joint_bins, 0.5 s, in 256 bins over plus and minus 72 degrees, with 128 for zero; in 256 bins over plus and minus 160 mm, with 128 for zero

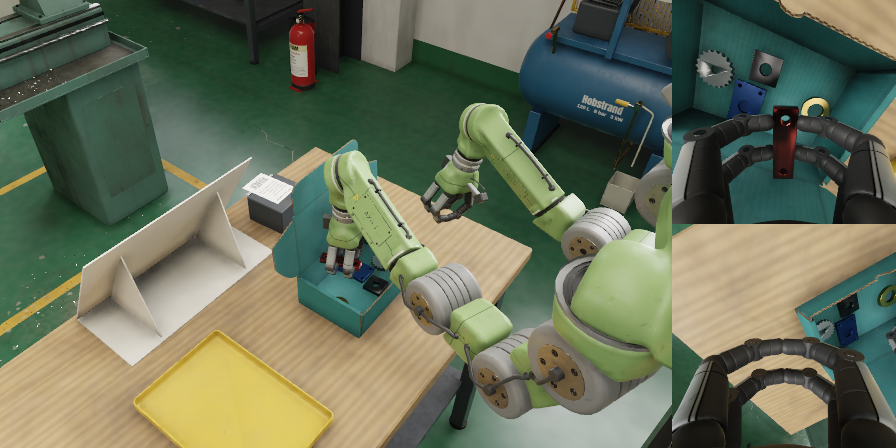R joints 9 -27 95 51 67 -143 -14, 500 -220 132, 17 14 -97, 39 90 20, 0, tips 19 -6 129, 18 4 130, -18 5 130, -18 -5 131. L joints -21 29 46 33 52 -137 4, 601 -1 84, 0 0 -100, -37 93 0, 19, tips 18 18 129, 18 -17 129, -18 -17 129, -18 18 129. Torso joints 670. Base. Camera 67 713 1018, 46 -58 -67, -78 -62 0

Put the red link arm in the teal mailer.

128 128 128 128 128 128 128 1 128 128 128 128 128 128 128 128 128 128 128 128 128 127 121 131 122 137 122 9 128 127 127 128 128 128 128 128 128 128 128 128 128 128 128 128
